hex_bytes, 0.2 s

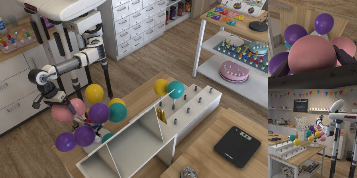R -375 826 710, 24 97 -3, -91 23 35, 105. Base. Camera 2004, -3 70 72, 100 5 0

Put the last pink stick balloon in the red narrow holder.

7DF804864800800800178800800800
